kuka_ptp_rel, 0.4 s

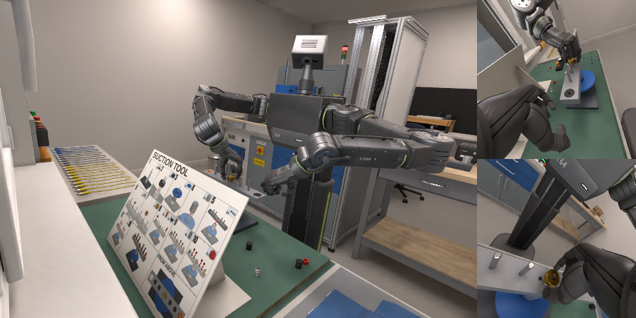R joints 98 14 -110 78 139 -80 -105, 442 7 975, 0 1 -100, -92 39 0, 21, tips 12 16 105, 13 63 105, 5 37 62, -9 34 55, -18 33 50. L joints 67 71 -72 113 106 -57 -17, 440 212 982, -21 -16 -96, -57 82 0, 17, tips 14 -19 90, 14 -60 92, 5 -37 62, -8 -34 55, -18 -33 50. Torso joints 740. Base. Camera 992 626 1273, -66 -70 -27, -74 66 8

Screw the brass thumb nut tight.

R: PTP_REL {A1 0.00, A2 -0.14, A3 -0.10, A4 -0.04, A5 0.06, A6 0.10, A7 0.01}
R: GRIP(16.9)
R: SET_thumb({thumb_x -0.3, thumb_y 3.8, thumb_z 0.0})
R: SET_index({index_x -1.0, index_y -4.2, index_z 0.0})
L: PTP_REL {A1 -0.05, A2 0.04, A3 0.01, A4 -0.08, A5 0.10, A6 0.00, A7 -0.16}
L: GRIP(17.3)
